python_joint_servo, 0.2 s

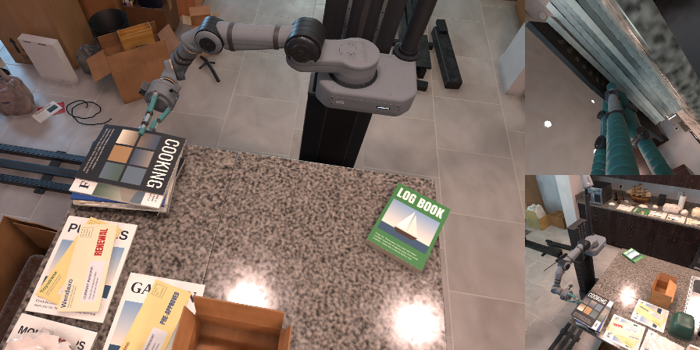R joints 82 12 90 56 52 112 -93, 343 -609 986, 100 -3 1, 1 0 -100, 13. Torso joints 817. Base. Camera 1024 -113 1933, -53 -9 -84, -18 98 0
arm.servo_j([1.435, 0.212, 1.573, 0.984, 0.900, 1.953, -1.621])
arm.gripper.move(0.013)
torso.move(0.817)
base.move(0.000, 0.000, 0.000)

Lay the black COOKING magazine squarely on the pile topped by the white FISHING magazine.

arm.servo_j([1.439, 0.209, 1.595, 0.963, 0.902, 1.953, -1.622])
arm.gripper.move(0.000)
